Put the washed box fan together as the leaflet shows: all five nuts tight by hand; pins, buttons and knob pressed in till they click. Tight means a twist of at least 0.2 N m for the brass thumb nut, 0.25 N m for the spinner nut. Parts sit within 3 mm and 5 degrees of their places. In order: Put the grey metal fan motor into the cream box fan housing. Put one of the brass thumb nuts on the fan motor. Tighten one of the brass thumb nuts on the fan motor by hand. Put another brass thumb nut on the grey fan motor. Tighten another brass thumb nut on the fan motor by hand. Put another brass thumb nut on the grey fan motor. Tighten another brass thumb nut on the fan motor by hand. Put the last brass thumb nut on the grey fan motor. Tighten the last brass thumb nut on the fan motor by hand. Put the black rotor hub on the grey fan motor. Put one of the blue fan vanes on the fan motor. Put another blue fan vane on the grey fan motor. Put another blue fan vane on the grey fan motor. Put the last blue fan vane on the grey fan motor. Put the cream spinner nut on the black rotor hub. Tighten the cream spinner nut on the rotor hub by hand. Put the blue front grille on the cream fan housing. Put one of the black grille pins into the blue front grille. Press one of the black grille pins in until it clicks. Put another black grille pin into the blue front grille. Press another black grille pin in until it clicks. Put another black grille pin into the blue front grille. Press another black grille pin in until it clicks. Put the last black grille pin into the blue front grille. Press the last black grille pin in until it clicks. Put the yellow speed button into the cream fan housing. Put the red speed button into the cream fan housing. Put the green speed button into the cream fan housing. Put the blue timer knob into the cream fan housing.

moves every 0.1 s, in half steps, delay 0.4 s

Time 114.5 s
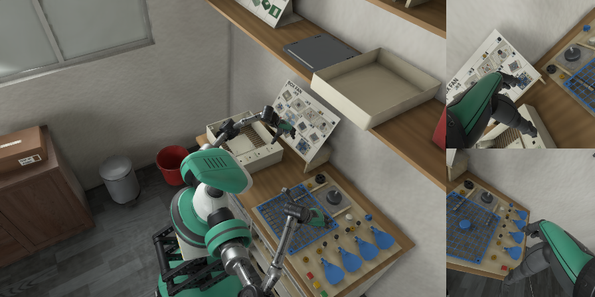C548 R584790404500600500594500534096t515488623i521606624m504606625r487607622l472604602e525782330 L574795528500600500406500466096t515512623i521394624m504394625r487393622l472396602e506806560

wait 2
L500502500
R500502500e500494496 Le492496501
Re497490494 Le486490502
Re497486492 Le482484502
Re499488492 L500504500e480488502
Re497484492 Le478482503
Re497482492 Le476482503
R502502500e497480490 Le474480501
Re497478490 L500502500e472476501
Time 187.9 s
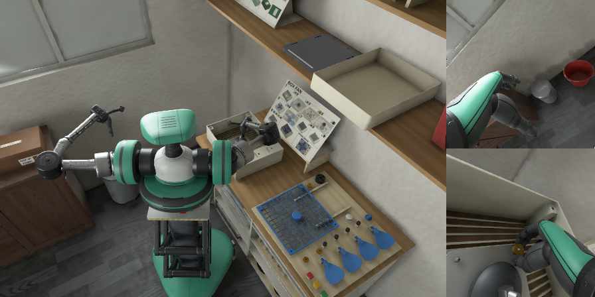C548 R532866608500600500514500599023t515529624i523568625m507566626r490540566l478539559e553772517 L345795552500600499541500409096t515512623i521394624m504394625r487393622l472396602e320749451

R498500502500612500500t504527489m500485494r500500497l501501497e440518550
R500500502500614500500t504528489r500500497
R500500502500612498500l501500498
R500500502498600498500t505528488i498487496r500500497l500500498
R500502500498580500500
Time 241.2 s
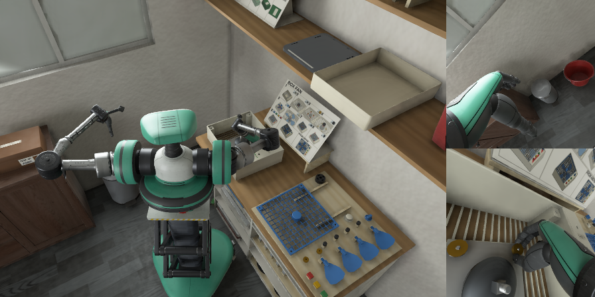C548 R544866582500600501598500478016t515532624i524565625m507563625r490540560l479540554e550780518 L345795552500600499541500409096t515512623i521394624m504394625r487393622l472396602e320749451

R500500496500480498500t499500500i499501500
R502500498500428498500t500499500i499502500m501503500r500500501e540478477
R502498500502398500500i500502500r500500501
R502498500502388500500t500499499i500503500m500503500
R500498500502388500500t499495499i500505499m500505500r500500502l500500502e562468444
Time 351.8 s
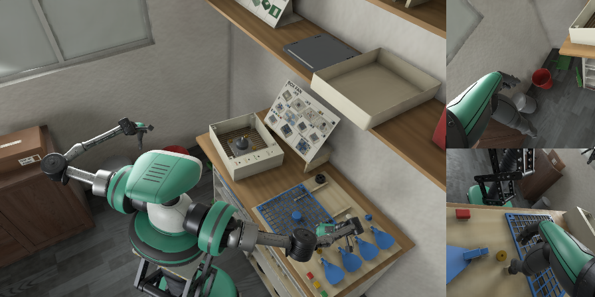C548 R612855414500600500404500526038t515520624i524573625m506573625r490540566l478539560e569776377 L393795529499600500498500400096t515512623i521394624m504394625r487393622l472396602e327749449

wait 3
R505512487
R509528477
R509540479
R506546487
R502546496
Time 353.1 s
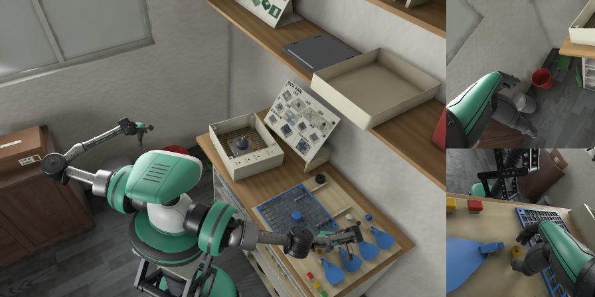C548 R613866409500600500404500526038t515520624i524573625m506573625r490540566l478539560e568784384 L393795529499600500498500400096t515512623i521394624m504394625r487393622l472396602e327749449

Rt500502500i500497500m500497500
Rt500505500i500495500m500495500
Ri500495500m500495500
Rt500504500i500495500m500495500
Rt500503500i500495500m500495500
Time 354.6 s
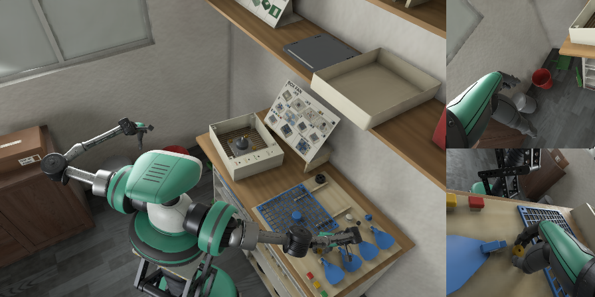C548 R613867409500600500404500526020t515528624i524563625m507563625r490540564l479540558e568784385 L393795529499600500498500400096t515512623i521394624m504394625r487393622l472396602e328749449

hold
Rt500509498m499495498r500500497l500500498
Rl500501498
Rr500501497l500501498
R500496500t501510497i500494498l500501498
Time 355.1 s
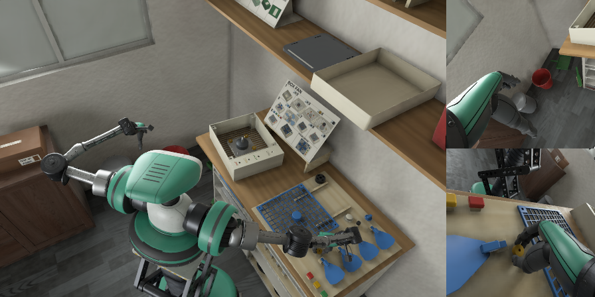C548 R613867409500600500404500526020t515528624i523563625m506563625r490540560l479540554e568784385 L393795529499600500498500400096t515512623i521394624m504394625r487393622l472396602e328749449

R500478500
R500454500r500501499l500501499
R500426500500500498500
R498406498498498498500
R491394495500494500500t501511497r499501499
R479394491500486502500t501512497m500495498
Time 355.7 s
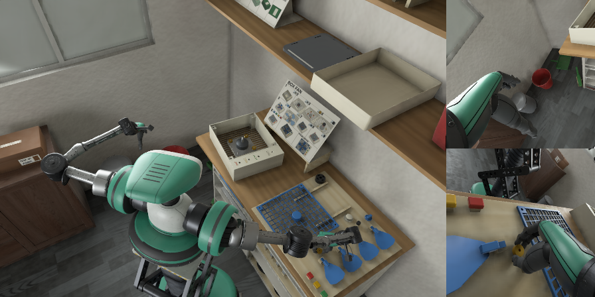C548 R613863409500600500404500526019t515528624i524562625m506562625r490541557l478541551e569781381 L393795529499600500498500400096t515512623i521394624m504394625r487393622l472396602e328749449

R453406480500470500500r500501499
R430426470498456500500
R415452464498448500500
R413476466498448502500e472484439
R430492472498458502500e479492456
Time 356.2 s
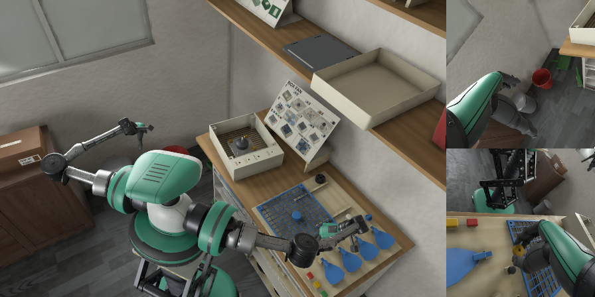C548 R608837407501600500401501515019t515528624i524563625m506562625r490542556l478542551e567768364 L393795529499600500498500400096t515512623i521394624m504394625r487393622l472396602e328749449

R453500481500470502500e484498472
R477500491500484504500
hold
hold
hold
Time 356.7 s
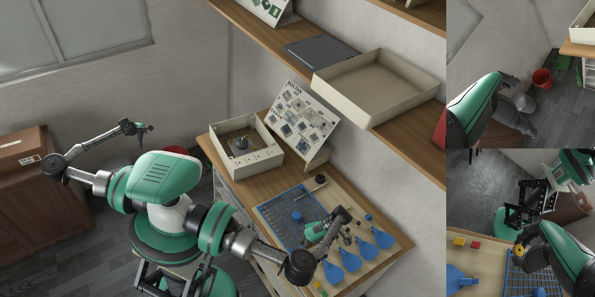C548 R589830399502600500403502475019t515528624i524563625m506562625r490543556l478542551e560764349 L393794529499600500498500400096t515512623i521394624m504394625r487393622l472396602e327749449

hold
hold
B503500504
B508501512
B513503522
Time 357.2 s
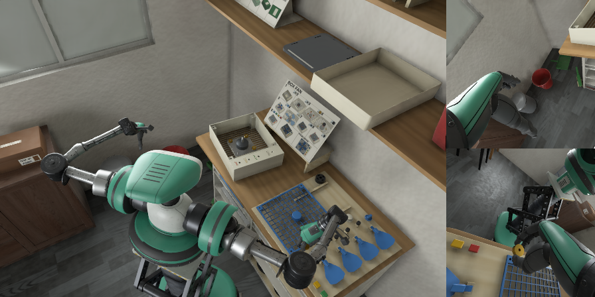C548 R588830399500600500404500473019t515528624i524563625m506562625r490543556l478542551e560764349 L393795529499600500498500400096t515512623i521394624m504394625r487393622l472396602e328749449

B519504530
B525505538
Ri498493498 B530506546
B533507553
B537508559
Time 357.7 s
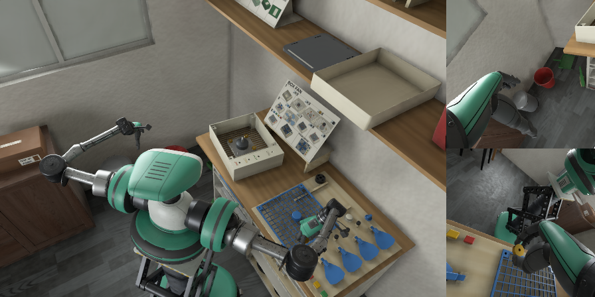C548 R590830416500600500406500466019t515528624i524563625m506562625r490543556l478542551e565764361 L386794531499600500505500400096t515512623i521394624m504394625r487393622l472396602e326749447

B541509564
B543509568
B545510571
B547511574
B547511574
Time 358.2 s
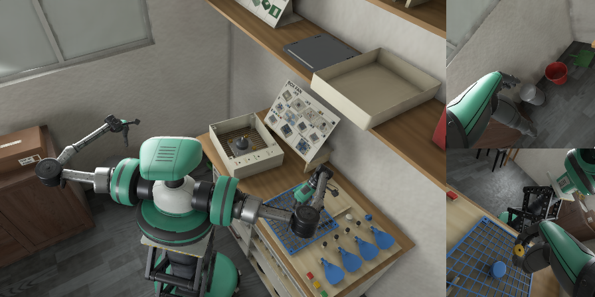C548 R589830460500600500414500449019t515528624i523563625m506562625r490543556l478542551e574764405 L366794535499600500524500403096t515512623i521394624m504394625r487393622l472396602e324749441

B546510574
B545510572
Rt500511497 B544510569
B542509565
B539508561
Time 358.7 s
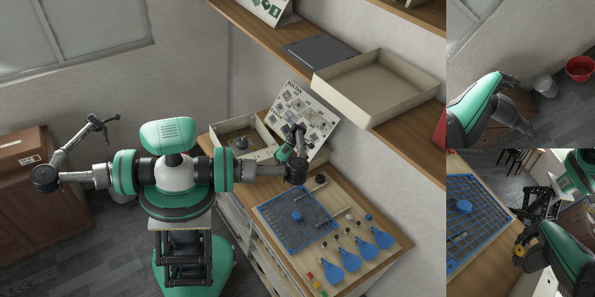C548 R569830529500600499433500425019t515528624i523563625m506562625r490543556l478542551e573764465 L334795534500600499552500414096t515512623i521394624m504394625r487393622l472396602e322749432

B535507555
B530506548
B526505541
B521504533
B515503524
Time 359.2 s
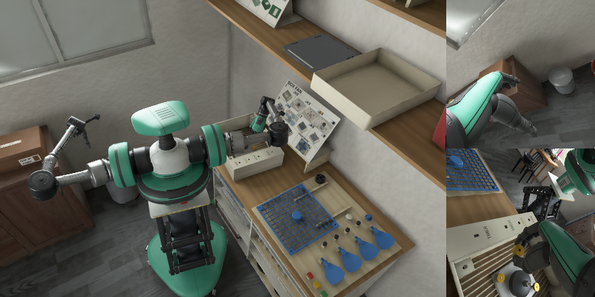C548 R544831572500600499450500413019t514528624i523563625m506562625r490543556l478542551e559764516 L313795528500600499568499427096t515512623i521394624m504394625r487393622l472396602e323749424

B509502515
hold
hold
hold
hold
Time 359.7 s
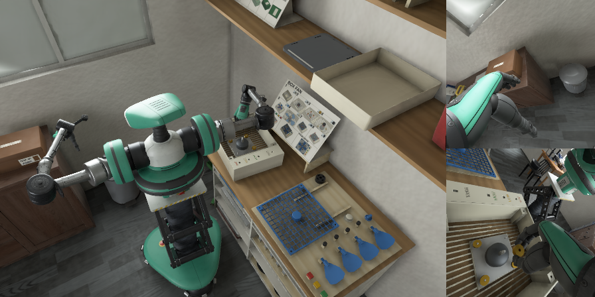C548 R526830592500600499461500408019t514528624i523563625m506562625r490543556l478542551e548764538 L302795522500600499576499435096t515512623i521394624m504394625r487393622l472396602e324749421

hold
hold
hold
hold
R495498478500488500500
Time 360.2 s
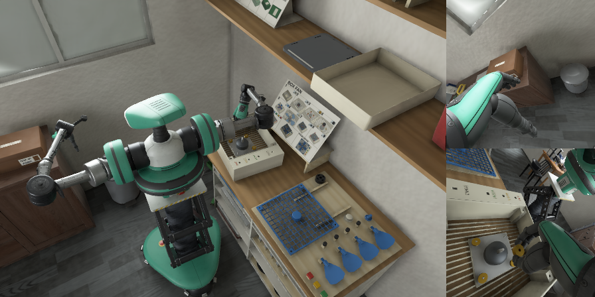C548 R527830591500600500460500408019t514528624i523563625m506562625r490543556l478542551e548764538 L303795522500600499576500435096t515512623i521394624m504394625r487393622l472396602e324749421

R491496457500476500500
R486498431500462500500
R481506412500452500500
R479528410500450498500
R480552420500454498500
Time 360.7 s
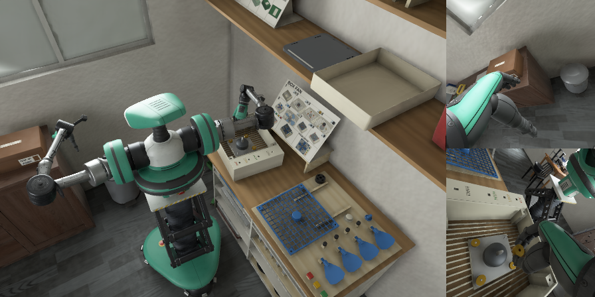C548 R526830587500600500468500405019t514528624i523563625m506562625r490543556l478542551e549763535 L303795522500600499576500435096t515512623i521394624m504394625r487393622l472396602e324749421

R485572443498468500500
R492582467498482502500
R496586484498490502500e497514525
R499580494
R500564500
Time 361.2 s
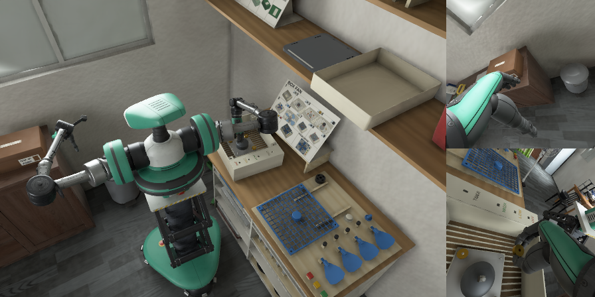C548 R521843565501600500510500400019t514528624i523563625m506562625r490543556l478542551e551759525 L303795522500600499576500435096t515512623i521394624m504394625r487393622l472396602e324749421

R500544500
R498522500
hold
hold
hold
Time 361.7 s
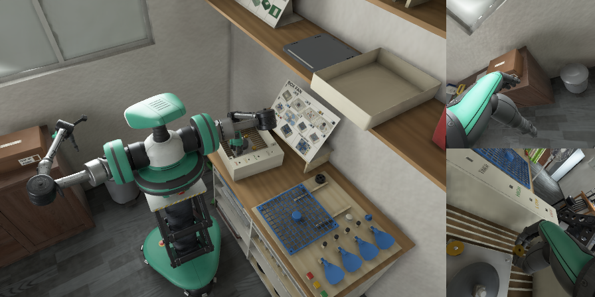C548 R521859564500600499513499401019t514528624i523563625m506562625r490543556l478542551e549763533 L303795522500600499576500435096t515512623i521394624m504394625r487393622l472396602e324749421

hold
hold
hold
R498500502
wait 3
R501498508
R502496518
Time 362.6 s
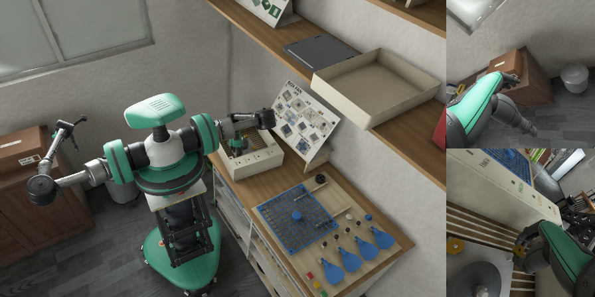C548 R521860564500600500513500401019t514528624i523563625m506562625r490543556l478542551e549763534 L303795522500600499576500435096t515512623i521394624m504394625r487393622l472396602e324749421

R501496522
R500498518
R501498510
Rt502511498
hold
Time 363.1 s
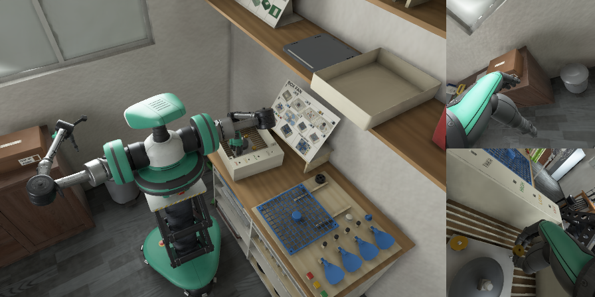C548 R521860567500600500513500401019t514528624i523563625m506562625r490543556l478542551e549764536 L303795522500600499576500435096t515512623i521394624m504394625r487393622l472396602e324749421

hold
hold
hold
R500502500
R498506500
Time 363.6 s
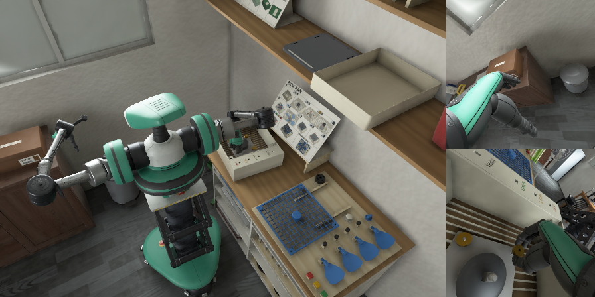C548 R521860568500600500513500401019t515528624i523563625m506562625r490543556l478542551e548764536 L303795522500600499576500435096t515512623i521394624m504394625r487393622l472396602e324749421

R498510500
R500508500
R500506500
R500504500
R500504500
R500504500
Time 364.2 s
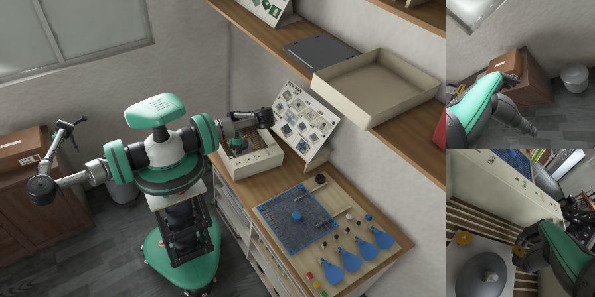C548 R521862569500600500513500401019t515528624i523563625m506562625r490543556l478542551e548765538 L303795522500600499576500435096t515512623i521394624m504394625r487393622l472396602e324749421

R500500500
hold
hold
hold
hold
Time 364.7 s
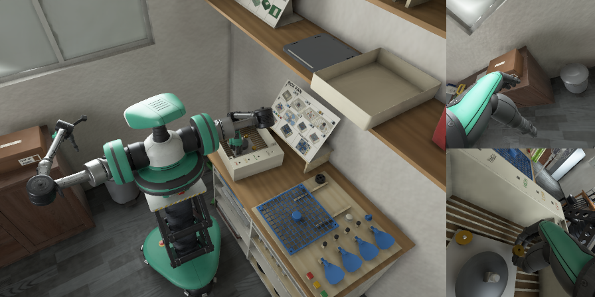C548 R521862568500600500513500401019t515528624i523562625m506562624r490543556l478542551e548765538 L303795522500600499576500435096t515512623i521394624m504394625r487393622l472396602e324749421

hold
R500498500
R500496500
R500492500t500512497m501496499
hold
hold
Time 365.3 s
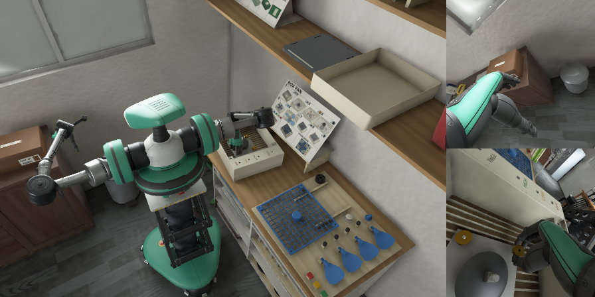C548 R521862568500600500513500401019t515528624i523563625m506562625r490543556l478542551e548765538 L303795522500600499576500435096t515512623i521394624m504394625r487393622l472396602e324749421

hold
hold
hold
hold
hold
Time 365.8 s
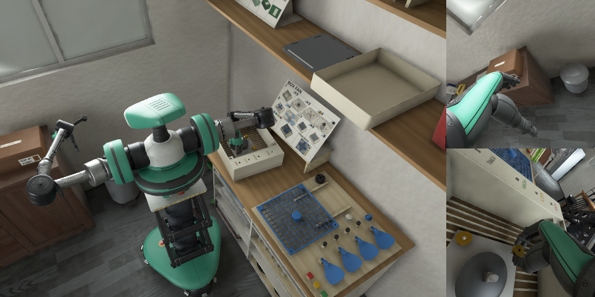C548 R521861568500600500513500401019t514528624i523562625m507562625r490543556l478542551e548764537 L303795522500600499576500435096t515512623i521394624m504394625r487393622l472396602e324749421

R500500500
R500502500
R500504500
R500504500
R500504500
R500504498t502512497m499495498
R500504500
R500504500
R500504500
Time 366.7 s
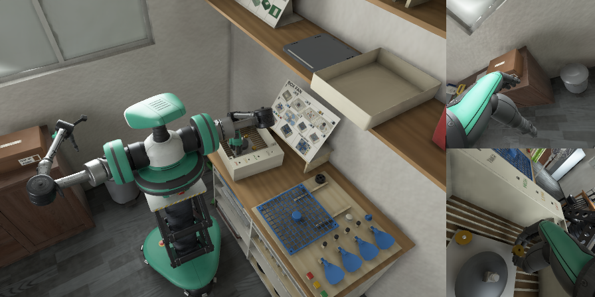C548 R521862568500600500513500401019t514528624i523562625m507562625r490543556l478542551e548765538 L303795522500600499576500435096t515512623i521394624m504394625r487393622l472396602e324749421

R500506500
R500506500
R500506500
R500506500
R500506500
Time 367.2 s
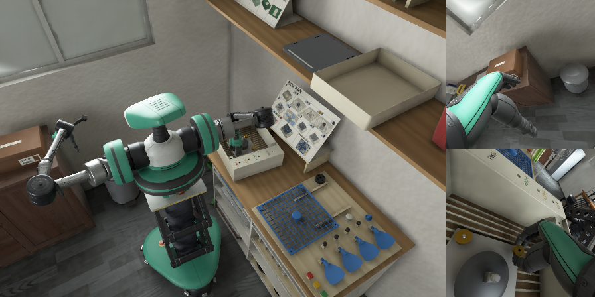C548 R521864568500600500513500401019t514528624i523562625m506562625r490543556l478542551e548765539 L303795522500600499576500435096t515512623i521394624m504394625r487393622l472396602e324749421

R500504500
R500502500
hold
hold
R502502500500546500500t501506499i499497499m500497499
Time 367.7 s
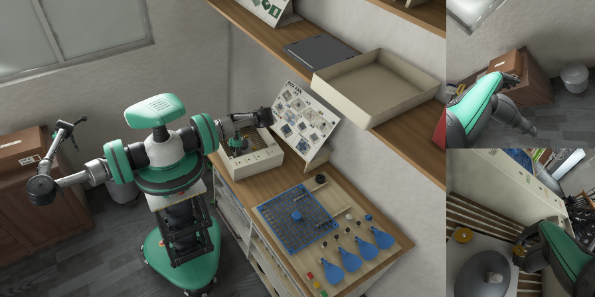C548 R521865568500600500513500401019t514528624i523563625m506562625r490543556l478542551e547766540 L303795522500600499576500435096t515512623i521394624m504394625r487393622l472396602e324749421

R502502498500592500500t500501500i500499500m500499500
R502500498500610500500t500501500
R502500498500612502500m500499500e514486450
R500500498500614502500i500499500
R500500498500614502500
R500500498500612502500
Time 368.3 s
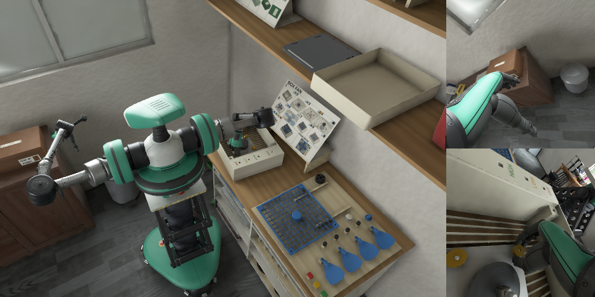C548 R521865568501600500452500412021t513527625i523563625m506563625r490543556l478542551e549763535 L303795522500600499576500435096t515512623i521394624m504394625r487393622l472396602e324749421

R500498498500612500500t502503499e506480419
R498498498500612500500t502503499
R498498500502606502500t502500500i500503500m500499499
R500498500502566502500t502496500i500506500m500503499
Rt501495500m499504498
